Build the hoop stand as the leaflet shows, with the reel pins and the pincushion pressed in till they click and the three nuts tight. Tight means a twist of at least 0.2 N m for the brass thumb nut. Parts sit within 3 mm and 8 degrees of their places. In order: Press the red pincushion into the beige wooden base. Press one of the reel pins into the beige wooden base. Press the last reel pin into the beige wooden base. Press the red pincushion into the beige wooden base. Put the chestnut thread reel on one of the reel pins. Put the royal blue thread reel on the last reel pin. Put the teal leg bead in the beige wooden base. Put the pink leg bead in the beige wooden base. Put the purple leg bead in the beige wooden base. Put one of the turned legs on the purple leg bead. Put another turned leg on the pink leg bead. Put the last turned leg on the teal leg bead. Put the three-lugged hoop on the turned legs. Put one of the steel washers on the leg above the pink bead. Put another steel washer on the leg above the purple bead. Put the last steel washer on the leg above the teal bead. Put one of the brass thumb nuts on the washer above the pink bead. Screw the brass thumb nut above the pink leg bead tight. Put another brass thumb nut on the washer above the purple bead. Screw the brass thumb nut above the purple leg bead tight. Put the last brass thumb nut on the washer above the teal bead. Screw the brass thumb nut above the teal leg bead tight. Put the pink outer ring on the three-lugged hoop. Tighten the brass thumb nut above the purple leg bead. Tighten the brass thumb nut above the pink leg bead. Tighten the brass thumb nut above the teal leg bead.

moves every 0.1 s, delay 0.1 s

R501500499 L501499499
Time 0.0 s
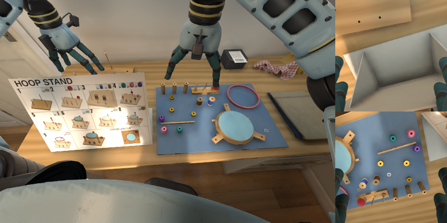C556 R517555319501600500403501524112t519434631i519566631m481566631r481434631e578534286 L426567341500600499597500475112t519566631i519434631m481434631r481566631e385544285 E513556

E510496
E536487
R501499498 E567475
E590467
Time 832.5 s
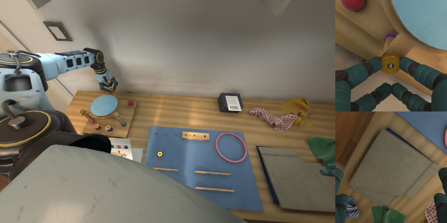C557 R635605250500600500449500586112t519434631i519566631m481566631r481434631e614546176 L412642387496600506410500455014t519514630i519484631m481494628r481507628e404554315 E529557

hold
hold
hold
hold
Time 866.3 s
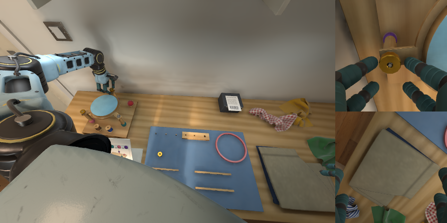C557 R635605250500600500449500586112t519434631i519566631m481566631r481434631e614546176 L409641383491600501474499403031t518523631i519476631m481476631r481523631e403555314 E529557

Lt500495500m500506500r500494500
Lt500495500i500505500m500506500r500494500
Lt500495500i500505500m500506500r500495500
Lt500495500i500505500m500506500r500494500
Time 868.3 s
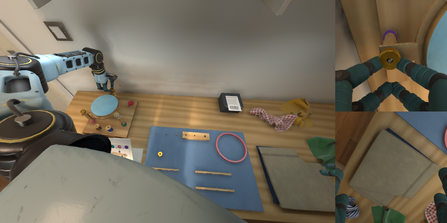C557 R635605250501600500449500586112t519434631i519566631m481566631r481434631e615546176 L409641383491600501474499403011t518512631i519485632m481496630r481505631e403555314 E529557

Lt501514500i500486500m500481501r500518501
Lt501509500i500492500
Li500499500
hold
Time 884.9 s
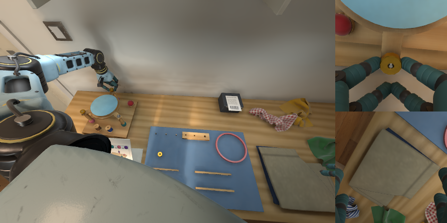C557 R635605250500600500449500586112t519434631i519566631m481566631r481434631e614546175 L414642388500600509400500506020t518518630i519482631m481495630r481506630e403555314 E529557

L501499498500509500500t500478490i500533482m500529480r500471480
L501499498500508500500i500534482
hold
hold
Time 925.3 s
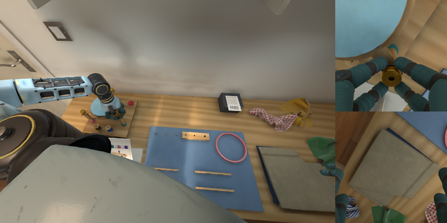C557 R635605250500600500449500586112t519434631i519566631m481566631r481434631e614546176 L434641337500600499593500536007t518511631i519488631m481490631r481512631e386550289 E529557

L501500499500520499500t500495500i500505500m500506500r500495500
L500499499500533499500t500495500i500505500r500495500
L500499499500542500500t500497499i500505498m500505498r500495498
L499499498500548500500t500493497i500511495m500511495r500489495
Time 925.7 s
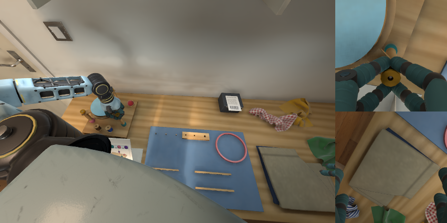C557 R635605250500600500449500586112t519434631i519566631m481566631r481434631e614546176 L435640336501600499600499508000t519506632i519492632m481494632r481508632e386550289 E529557

L499499498500549500500t500490495i500516492m500516492r500484492
L499499498500550500500t500490495i500516492m500516491r500484492e500501499
L500499498500550500500
L500499498500550500500m500515492
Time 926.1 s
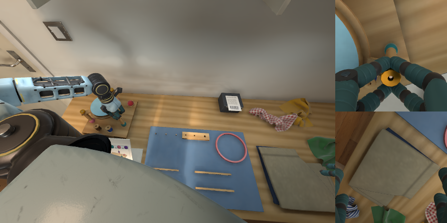C557 R635605250500600500449500586112t519434631i519566631m481566631r481434631e614546175 L434640336500600499586500449000t519505631i519493631m481496631r481507631e386549289 E529557

L499499499500550499500
L499499499500550499500
L499500499500550500500
L499500499500550500500
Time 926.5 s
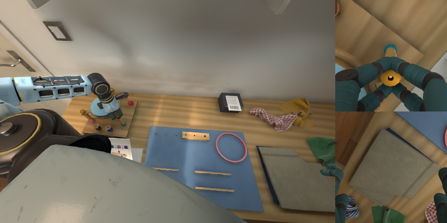C557 R635605250500600500449500586112t519434631i519566631m481566631r481434631e614546176 L434640336499600499539499408000t519502630i519495631m481496631r481507631e386548289 E529557

L499500499500550500500e501502499
L500500499500550500500
L500500499500550500500
L500500500500551500500
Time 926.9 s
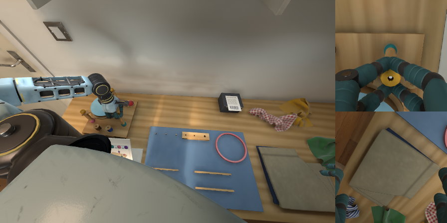C557 R635605250500600500449500586112t519434631i519566631m481566631r481434631e614546176 L433641336499600500478499402000t519502630i519495631m481496631r481507631e386549290 E529557

L500500500500551500500
L500500500500550500500
L500500499500550500500
L500500499500550500500
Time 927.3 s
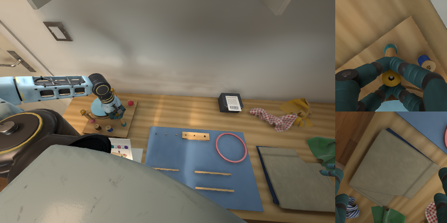C557 R635605250500600500449500586112t519434631i519566631m481566631r481434631e614546176 L433641337499600500425499434000t519503630i519495631m481498630r481505631e386548290 E529557

L500500499500550500500e500501499
L500500499500550500500e500502499
L500500499500550500500e500501499
L500500500500550500500e500500501
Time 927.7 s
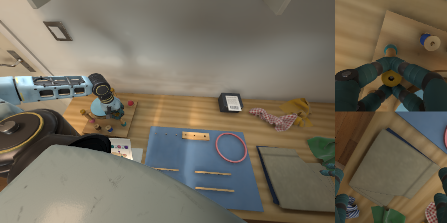C557 R635605250500600500449500586112t519434631i519566631m481566631r481434631e614546176 L433641337499600501400500491000t519503630i519495631m481498630r481505631e386548290 E529557

L500500500500550500500
L500499500500550500500
L500500500500550500500
L500500500500551500500
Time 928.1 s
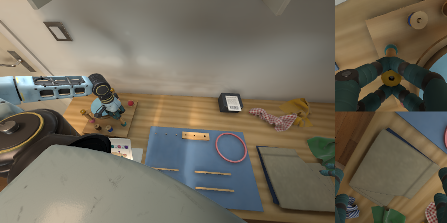C557 R635605250500600500449500586112t519434631i519566631m481566631r481434631e614546176 L434641338500600501414500551000t519503630i519495631m481498630r481505631e386548291 E529557

L500500499500551500500
L500500499500550500500
L500500499500550500500
L500500500500550500500e501502499
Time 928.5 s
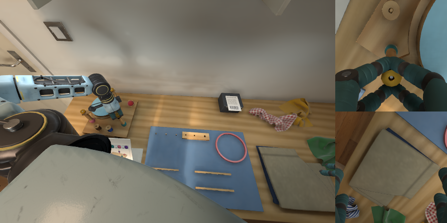C557 R635605250500600500449500586112t519434631i519566631m481566631r481434631e614546176 L434641338500600500461500592000t519502630i519495631m481498630r481505631e386547291 E529557

L500500500500550500500
L500500499500550500500
L501499499500549499500
L501500499500542499500
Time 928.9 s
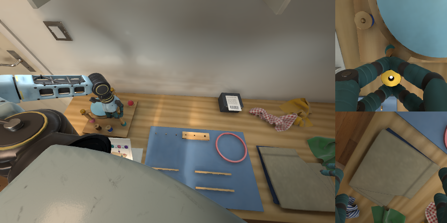C557 R635604250500600500449500586112t519434631i519566631m481566631r481434631e614546176 L434640338501600500523500597000t519502630i519495631m481498630r481505631e387547291 E529557

L501500500501533500500
L501499499501520500500
L501499499
hold
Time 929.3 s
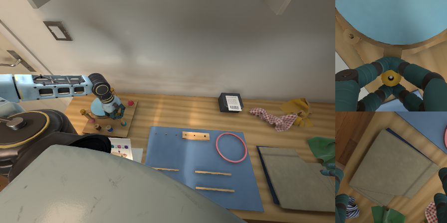C557 R635604250500600500449500586112t519434631i519566631m481566631r481434631e615546176 L435640337501600500557500582000t519502630i519495631m481498630r481505631e387546291 E529557

hold
L501500499500500500500
hold
Lm500513493
Lt499498499i500508496m500507496r500492496
Lt499507501i500497499m500495499r500503499
Lt499513501i500490500m500487500r500510500
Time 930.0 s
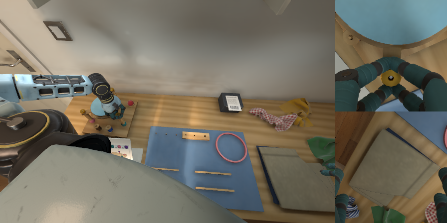C557 R635604250500600500449500586112t519434631i519566631m481566631r481434631e615546176 L435640337501600500558500581000t519503630i519494631m481497631r481505631e387546291 E529557

L501499499t500515502i500488501m500486501r500512501
Lt500512501i500489501m500488501
Lt500504501m500495501
Lt500499500i500499500
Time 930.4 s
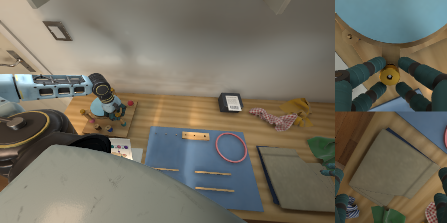C557 R635605250500600500449500586112t519434631i519566631m481566631r481434631e614546176 L435640337501600500558500582017t519517631i519484631m481485631r481515631e386546291 E529557

Lt500498500
hold
hold
L499500499500488500500
L499500499500474500500
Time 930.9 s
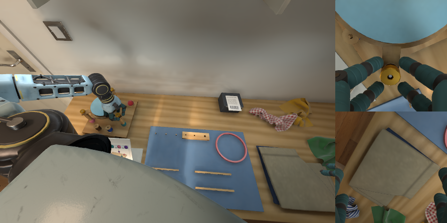C557 R635605250500600500449500586112t519434631i519566631m481566631r481434631e614546176 L435640337501600500558500582018t519517631i519483631m481483631r481517631e386546291 E529557

L499501499500457500500
Re500499500 L499500500500445500500e499503499
L499500500500438500500e499504498
L499499500500436500500
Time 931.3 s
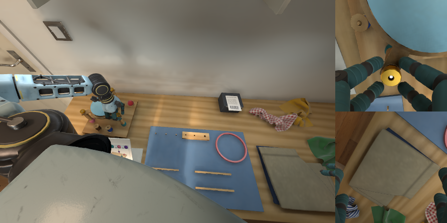C557 R635605250500600500449500586112t519434631i519566631m481566631r481434631e614546176 L434641337501600500516500599018t519517631i519483631m481483631r481517631e386546291 E529557

L499500499500436500500
L499499499500436500500
L499500499500436500500
L499500499500435500500
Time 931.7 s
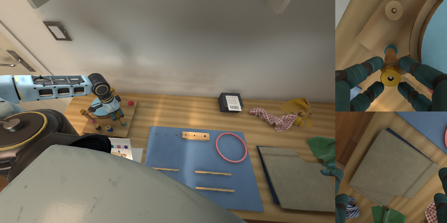C557 R635604250500600500449500586112t519434631i519566631m481566631r481434631e614546176 L434640338500600501440500580017t519517631i519483631m481483631r481517631e386547291 E529557

Re500499500 L499500499500435500500e500503499
L499499499500436500500e500504498
L500499499500436500500e499503498
L500499499500436500500e500502499
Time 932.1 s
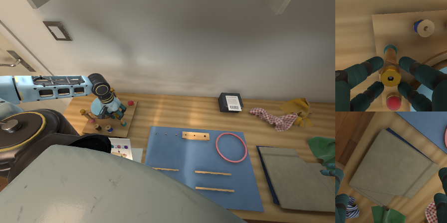C557 R635605250500600500449500586112t519434631i519566631m481566631r481434631e614546176 L433641337500600501401499512017t519517631i519483631m481483631r481517631e386548290 E529557

L500499499500436500500
L500500499500435500500
L500500499501435500500
L499500499501436500500
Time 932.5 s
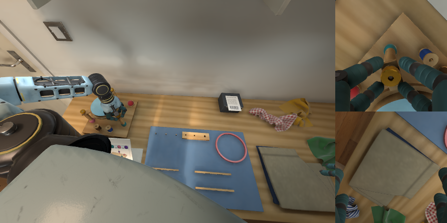C557 R635605250500600500449500586112t519434631i519566631m481566631r481434631e614546176 L433641337499600500423499436017t519517631i519483631m481483631r481517631e386548290 E529557

L499500499500436500500e500502498
L499500499500436500500e499503498
L500500499500435500500e499503498
L500500499501436500500
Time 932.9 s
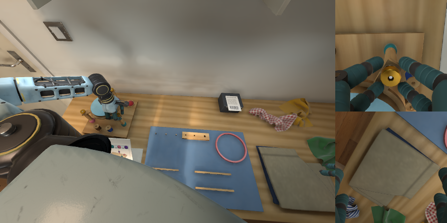C557 R635605250500600500449500586112t519434631i519566631m481566631r481434631e614546176 L433641336499600499493499400017t519517631i519483631m481483631r481517631e386549290 E529557

L500500499501436500500
L500500499500436500500
L500500499500435500500
L500499499500435500500e500503498
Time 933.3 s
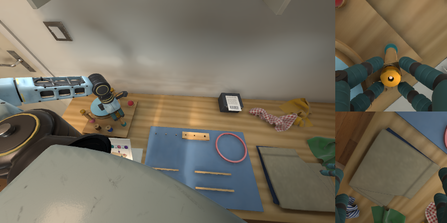C557 R635605250500600500449500586112t519434631i519566631m481566631r481434631e614546176 L434641336499600499567500426017t519517631i519483631m481483631r481517631e386549290 E529557

L500499499501436500500e499504497
L500499499501438500500e499503497
L500500499500446500500e500502499
L500499499500457500500
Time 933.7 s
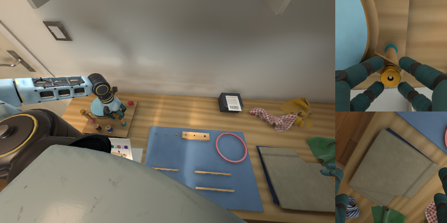C557 R635604250500600500449500586112t519434631i519566631m481566631r481434631e614546176 L435640336500600499600500496017t519517631i519483631m481483631r481517631e386549289 E529557

L499500499500474500500
L499500499500488500500
hold
hold
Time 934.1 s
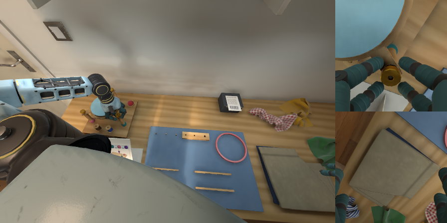C557 R635605250500600500449500586112t519434631i519566631m481566631r481434631e614546176 L435641337501600499594500535017t519517631i519483631m481483631r481517631e386550289 E529557

hold
Lt500494500i500505500m500506500r500495500
L499499500
Lt500494500m500506500r500495500
Lt500494500i500505500m500506500r500495500
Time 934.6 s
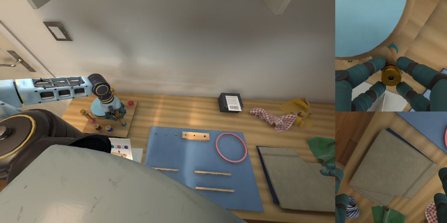C557 R635605250500600500449500586112t519434631i519566631m481566631r481434631e614546176 L435641337501600499593500536010t519513631i519486631m481487631r481514631e386550289 E529557

Lt500494500i500505500m500506500r500495500
Lt500495500i500505500m500506500r500495500
Li500505500r500495500
Lt500498499i500501500m500502499r500499500
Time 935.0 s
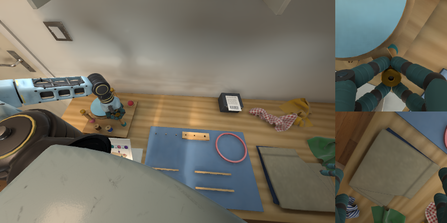C557 R635605250500600500449500586112t519434631i519566631m481566631r481434631e614546176 L435641337501600499593500535000t519506632i519491631m481493632r481508631e386550289 E529557

L500500499500505500500t500494497i500506497m500508496r500494497
L500500499500514500500i500507497m500509496r500493497
L499500499500526500500r500493497
L499500498500538500500t500494497i500508496m500509496r500492496
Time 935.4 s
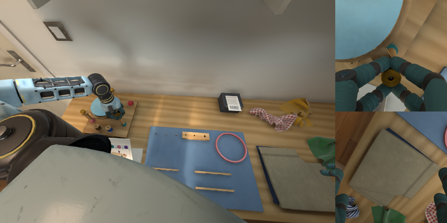C557 R635605250500600500449500586112t519434631i519566631m481566631r481434631e614546176 L435641337500600499596500529000t519505631i519492631m481494631r481507631e386550289 E529557

L499500498500546500500t500493497i500510495m500510495r500490495
L500500499500549500500t500492497i500511495m500512495r500489495
L500499499500550500500t500491496i500513494m500513494r500487494e500501499
L499499499500550499500t499490496i500514494m500514493r500486494
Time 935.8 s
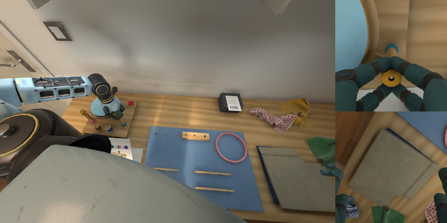C557 R635605250500600500449500586112t519434631i519566631m481566631r481434631e614546176 L434641336500600499597500478000t519504631i519493631m481495631r481507631e386549289 E529557

L499500499500550499500t499490495i500515493m500515492r500485493
L498500498500550500500
L498499498500550500500
L499499498500551500500
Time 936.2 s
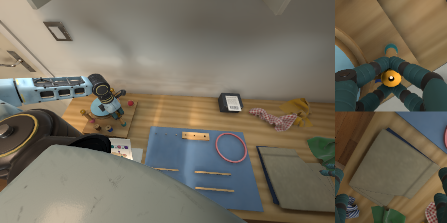C557 R635605250500600500449500586112t519434631i519566631m481566631r481434631e614546176 L434641336500600499566500425000t519503631i519492631m481496631r481507631e386549289 E529557

L499500499500551500500
L499499499500550500500e500501500
L499499499500550500500
L499499499500550500500
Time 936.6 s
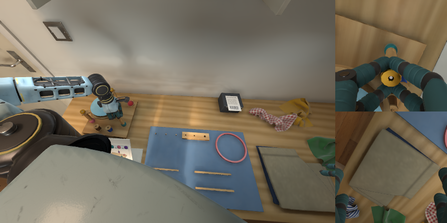C557 R635605250500600500449500586112t519434631i519566631m481566631r481434631e614546176 L433641336499600500508500400000t519503631i519492631m481496631r481507631e386548290 E529557

L499500499500550500500
L499500499500550500500
L499500498500550500500
L499499499500550500500
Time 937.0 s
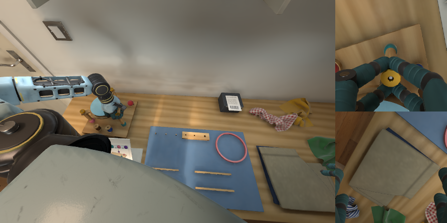C557 R635604250500600500449500586112t519434631i519566631m481566631r481434631e614546176 L433641336499600500448500414000t519503631i519492631m481496631r481507631e386548290 E529557

L499500499500550500500
L500499499500550500500e501501499
L500499499500550500500e500502500
L500499499500550500500e501502500
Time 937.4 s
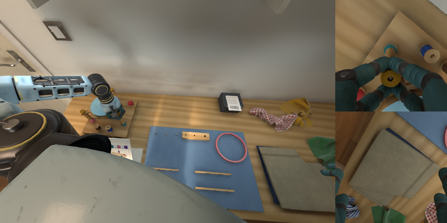C557 R635604250500600500449500586112t519434631i519566631m481566631r481434631e614546176 L433641337499600501408500461000t519503631i519492631m481496631r481507631e386547290 E529557

L500499499500550500500
L501499498500550500500
L501499498500550500500
L500500498500551500500
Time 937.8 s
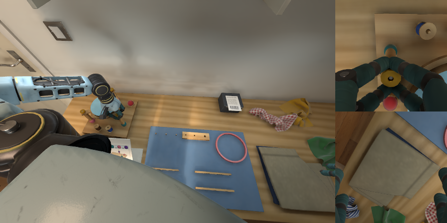C557 R635605250500600500449500586112t519434631i519566631m481566631r481434631e614546176 L433641337500600501403500522000t519503631i519492631m481496631r481507631e386548290 E529557

L500500499500551500500
L500500499500550500500
Re500499500 L500499499500550500500e500502500
L500500498500550500500
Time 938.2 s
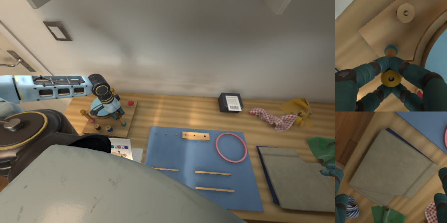C557 R635605250500600500449500586112t519434631i519566631m481566631r481434631e614546176 L434641337501600501435500576000t519503631i519492631m481496631r481507631e386547291 E529557

L500500498500550500500
L500500498500550500500
L500499499500550500500
L500499499501550500500
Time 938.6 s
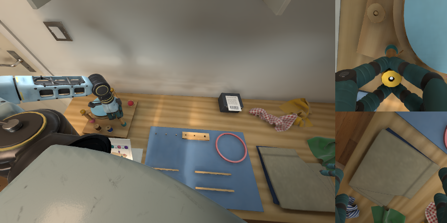C557 R635605250500600500449500586112t519434631i519566631m481566631r481434631e614546176 L434641337501600500492500600000t519503631i519492631m481496631r481507631e386547291 E529557

L500499499501546500500
L500499499500538500500
L500499499500527500500
hold
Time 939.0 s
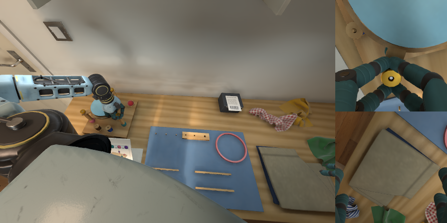C557 R635605250500600500449500586112t519434631i519566631m481566631r481434631e614546176 L435641337501600500547500588000t519503631i519492631m481496631r481507631e387546291 E529557

Lt500494497i500511495m500510495r500490495
L499499499500501500500
hold
hold
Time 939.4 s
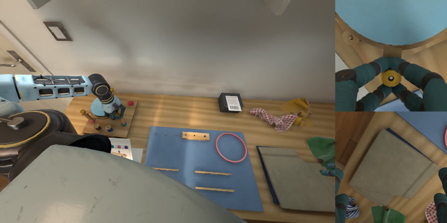C557 R635605250500600500449500586112t519434631i519566631m481566631r481434631e614546176 L434641337501600500558500582000t519504631i519492631m481496631r481507631e387546291 E529557

hold
Lt500495498i500509496m500508496r500491496
Lt500502499i500502498m500500498r500498498
Lt500510500i500494500m500491500r500506500
Lt499512500i500491500m500488500r500509500
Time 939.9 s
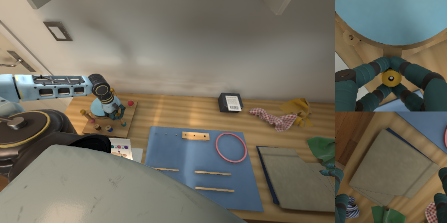C557 R635605250500600500449500586112t519434631i519566631m481566631r481434631e614546176 L434641337501600500558500582000t519505631i519492631m481494631r481508631e386546291 E529557

Lt499510501
L500500499
Li500498500
hold
hold
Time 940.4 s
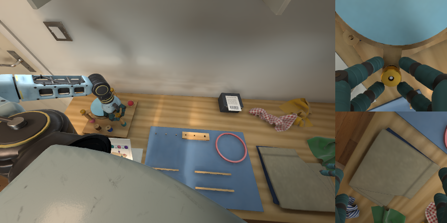C557 R635605250500600500449500586112t519434631i519566631m481566631r481434631e614546176 L434641337501600500558500582017t518517631i519483631m481483631r481516631e386546291 E529557

hold
Re500499500 L499499499500488500500e499503498
L499499499500474500500e499503497
L500499499500457500500e499503498
L500500499500445500500
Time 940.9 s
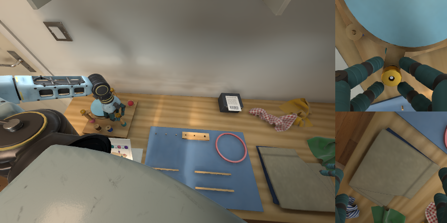C557 R635605250500600500449500586112t519434631i519566631m481566631r481434631e614546176 L434641337501600500540500592017t518517631i519483631m481483631r481516631e386547291 E529557

L500500499500439500500
L500500500500436500500
L500500500500436500500
L500499500500436500500
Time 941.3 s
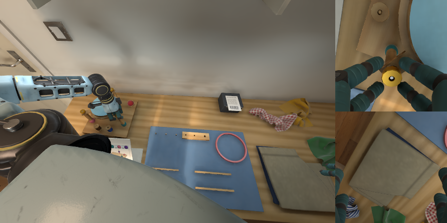C557 R635605250500600500449500586112t519434631i519566631m481566631r481434631e614546176 L434641337501600500466500594017t518517631i519483631m481483631r481516631e386547291 E529557

L499499499500436500500e500502497
L499500499500435500500e500504498
L499500499500435500500
L499500499500436500500
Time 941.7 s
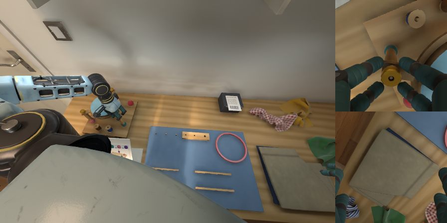C557 R635605250500600500449500586112t519434631i519566631m481566631r481434631e614546176 L433641337500600501409500541017t518517631i519483631m481483631r481516631e386547290 E529557

L499500499500436500500
L500501499500436500500
Re500499500 L500500499500435500500e500503499
L499499499500435500500
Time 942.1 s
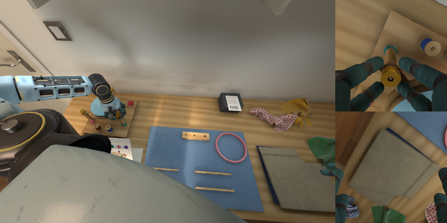C557 R635605250500600500449500586112t519434631i519566631m481566631r481434631e614546176 L433641337499600500407499463017t518517631i519483631m481483631r481516631e386547291 E529557

L499499499500436500500
L499500498500436500500
L500500499501436500500
L500500499500435500500e500503498
